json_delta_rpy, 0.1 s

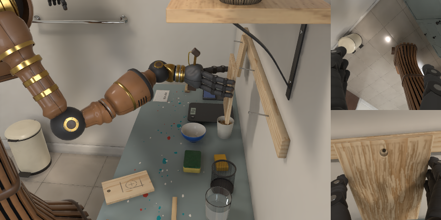R 649 -551 353, 71 -70 -8, -70 -71 0, 126, tips 0 -77 144, 23 77 145, 0 77 145, -23 76 145. L 436 370 486, 0 0 -100, 0 -100 0, 126, tips 0 76 145, 23 -74 147, 0 -74 147, -23 -74 147. Camera -31 -1119 777, 50 68 -53, 79 -61 -3

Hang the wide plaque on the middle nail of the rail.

{"right": {"position": {"x": 1.8, "y": -2.5, "z": -0.4}, "grip": 0.96}}
